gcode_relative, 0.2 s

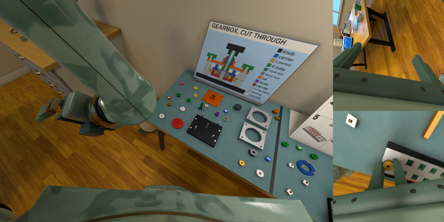R 126 -577 802, 1 1 -100, 5 -100 -1, 20. L 291 242 1047, 3 85 -53, 20 -52 -83, 110. Base. Camera 157 3 1312, 56 3 -83, 5 -100 0

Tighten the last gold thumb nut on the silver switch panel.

T1 G91 G1 X0.0 Y0.0 Z0.0 A0.3 B0.2 C-22.4 S14.3
